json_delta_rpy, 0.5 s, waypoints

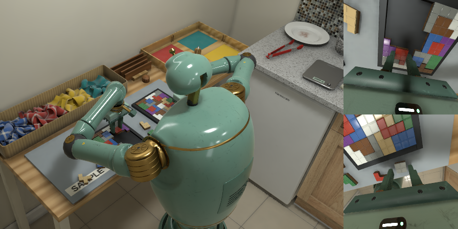R 349 -271 47, -1 0 -100, -9 -100 0, 40. L 479 27 40, 0 0 -100, 0 100 0, 31. Base. Camera -439 812 1215, 46 -59 -67, -73 -67 9

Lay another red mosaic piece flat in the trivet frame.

{"right": {"position": {"x": -0.2, "y": 0.1, "z": -0.1}}, "left": {"position": {"x": 1.7, "y": -0.4, "z": -0.8}, "grip": 0.26}, "base": {"forward": 0.2, "left": 0.2, "turn_left": 0.0}}
